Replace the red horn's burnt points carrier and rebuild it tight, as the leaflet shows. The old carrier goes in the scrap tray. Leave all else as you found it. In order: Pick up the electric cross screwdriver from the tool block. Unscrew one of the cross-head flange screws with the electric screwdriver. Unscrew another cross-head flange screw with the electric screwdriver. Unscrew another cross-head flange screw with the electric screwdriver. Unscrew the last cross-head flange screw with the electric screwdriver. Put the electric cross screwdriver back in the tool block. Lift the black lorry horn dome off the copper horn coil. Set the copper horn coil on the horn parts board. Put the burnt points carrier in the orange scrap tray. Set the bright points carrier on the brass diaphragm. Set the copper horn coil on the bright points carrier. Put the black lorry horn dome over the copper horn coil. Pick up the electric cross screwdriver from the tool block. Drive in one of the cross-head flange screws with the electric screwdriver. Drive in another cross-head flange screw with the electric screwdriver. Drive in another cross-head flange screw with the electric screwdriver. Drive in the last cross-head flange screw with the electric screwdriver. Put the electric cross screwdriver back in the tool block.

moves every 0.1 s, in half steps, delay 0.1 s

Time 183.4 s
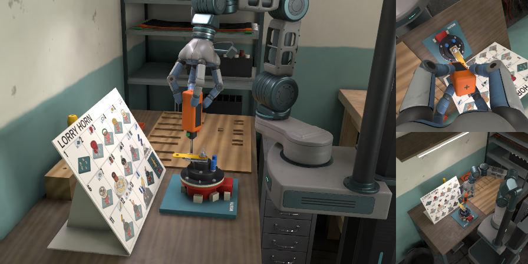C521 R498582513486595472402482488049t500466657i534500657m500534657r465500657e566523569

Rm497453469
Rm497453469
Rm497453469
R499514501m497453469
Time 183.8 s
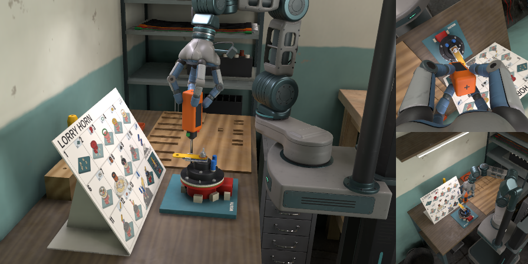C521 R498582513486595472402482488049t500466657i534500657m500534657r465500657e566523569

Rm497453469
Rt500531483m500454471r546500471
hold
hold
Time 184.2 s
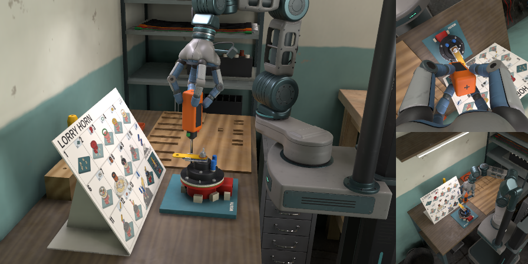C521 R498583513486595472403482486049t500467656i534500657m500534657r465500657e567523569

hold
R499510499500500497500
R497506500500494497500
R497502500501490499500
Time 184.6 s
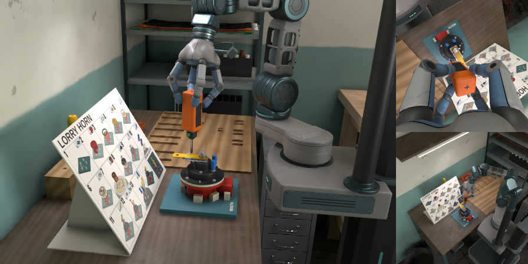C521 R498582513486595471403482485049t500467656i534500657m500535657r465500657e566523568

R500498500501490499500
R500490500501492499500
R500480500
R500476500500500500500
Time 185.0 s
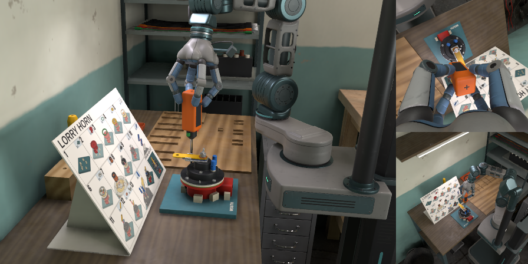C521 R498582513489595471404482479049t500467656i534500657m500535657r465500657e564523567

R500478500
R501486501
R500494500t500530485
hold
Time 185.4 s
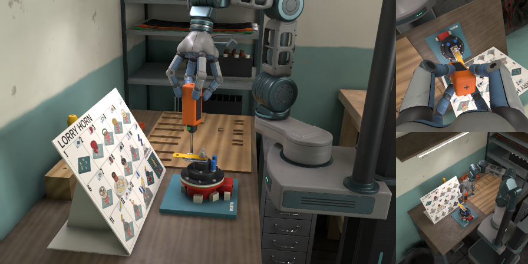C521 R498578513489595471404482479049t500467656i534500657m500535657r465500657e563523567

hold
R502492510497506503500
R504486522493512507500
R506480535489520509500
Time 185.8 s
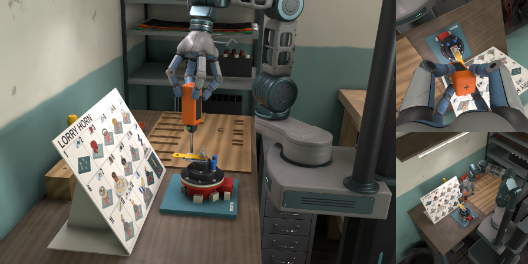C521 R498577514487595471404481482049t500467656i534500657m500534657r465500657e566523568

R505474542487526512500
R502470542485528514500
R501464541485528514500
R489452533484528515500
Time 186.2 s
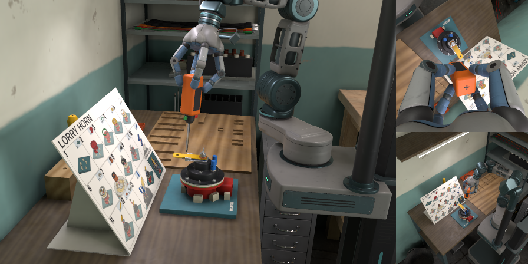C521 R499572522473590465404472502049t500467656i534500657m500534657r465500657e580524572

R476438521485526516500
R467428510484526518500
R462422504484526518500
R459420504484524518500
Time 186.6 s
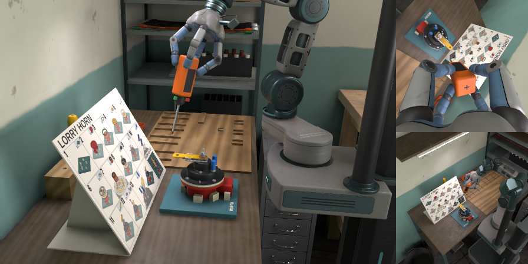C521 R493558526455581462411462524049t500467656i534500657m500534657r465500657e584525572

R455422503483524519500
R446430497484524518500e492502506
R437438489485526516500
R424452480488526513500
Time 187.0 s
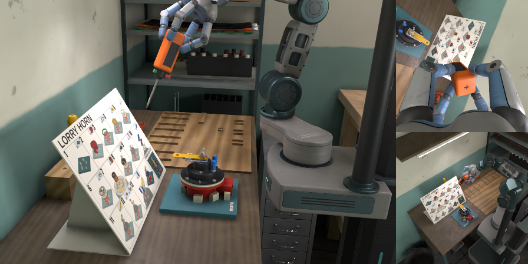C521 R482542526439570463422455544049t500467656i534500657m500534657r465500657e581525572

R409466473489528512500
R400482467492528509500
R397494465495528506500
R396510463497528500500
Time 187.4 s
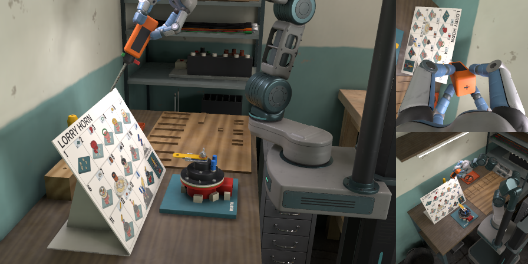C521 R462536520429564471435455561049t500467656i534500657m500534657r465500657e566525565

R396526463498526496500
R402544466501522490500
R409558473503520481500
R415570475504518477500
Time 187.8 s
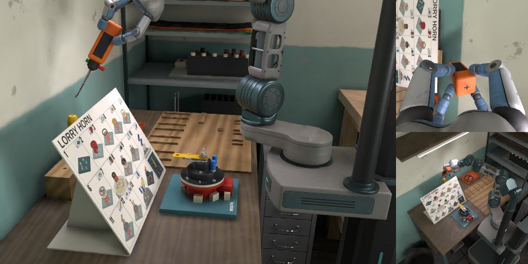C521 R441543514429568483444459572049t500467656i534500657m500534657r465500657e546523550

R419576473506516476500
R426576477507514474500
R435574482507512474500
R443570486504510474500
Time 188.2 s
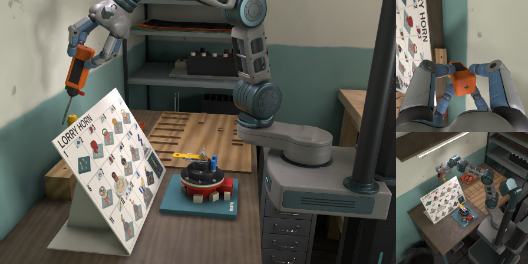C521 R425559509442582493445467577049t500467656i534500657m500534657r465500657e524528535

R451566491503506476500
R457562494503504476500
R460558494503504479500
R467548492503504481500
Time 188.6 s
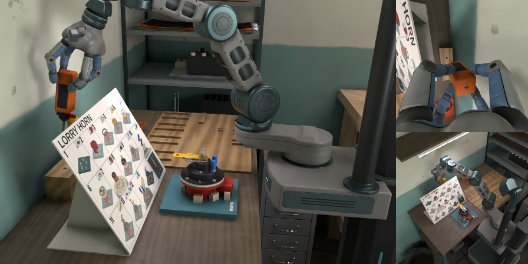C521 R415573508459591497443477579049t500467656i534500657m500534657r465500657e505537523

R476538494502502486500
R489522498502502491500
hold
hold
